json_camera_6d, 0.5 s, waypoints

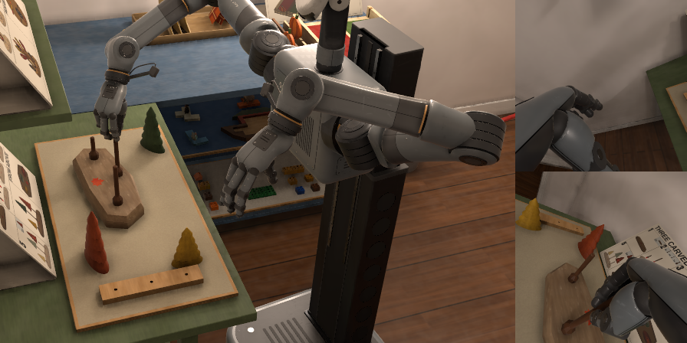R -375 -98 1978, -5 81 58, -31 54 -78, 2, tips 17 35 123, 24 54 125, 6 52 124, -14 43 56. L -13 36 1433, -5 81 59, 72 -38 58, 96, tips 17 13 122, 29 -106 123, 6 -107 125, -18 -107 121. Camera 1297, 5 -80 -59
{"right": {"position": [-0.375, -0.098, 1.978], "rotation": [0.951, 0.216, -0.222, -0.306, 0.543, -0.782], "gripper": 0.002, "thumb": [0.017, 0.035, 0.123], "index": [0.024, 0.054, 0.125], "middle": [0.006, 0.052, 0.124], "ring": [-0.014, 0.043, 0.056]}, "left": {"position": [-0.013, 0.036, 1.433], "rotation": [-0.690, -0.456, 0.562, 0.722, -0.379, 0.579], "gripper": 0.096, "thumb": [0.017, 0.013, 0.122], "index": [0.029, -0.106, 0.123], "middle": [0.006, -0.107, 0.125], "ring": [-0.018, -0.107, 0.121]}}

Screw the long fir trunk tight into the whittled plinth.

{"right": {"position": [-0.375, -0.098, 1.978], "rotation": [0.953, -0.143, 0.267, 0.299, 0.582, -0.756], "gripper": 0.007, "thumb": [0.017, 0.032, 0.123], "index": [0.024, 0.057, 0.125], "middle": [0.006, 0.056, 0.124], "ring": [-0.013, 0.042, 0.057]}, "left": {"position": [-0.013, 0.036, 1.433], "rotation": [-0.683, -0.460, 0.567, 0.728, -0.374, 0.574], "gripper": 0.096, "thumb": [0.017, 0.013, 0.122], "index": [0.029, -0.106, 0.123], "middle": [0.006, -0.107, 0.125], "ring": [-0.018, -0.107, 0.121]}}
